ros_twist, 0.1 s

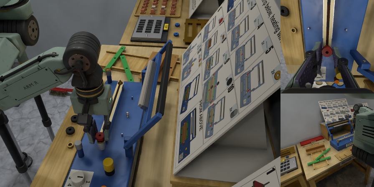R 599 -351 116, 1 2 -100, 100 3 1, 22. Base. Camera 793 -821 660, -13 76 -64, 99 14 -4

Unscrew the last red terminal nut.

twist: {linear: {x: 0.000, y: 0.000, z: 0.000}, angular: {x: 0.00, y: -0.01, z: 0.12}}
gripper: {position: 0.000}
cmd_vel: {linear: {x: 0.000, y: 0.000}, angular: {z: 0.00}}
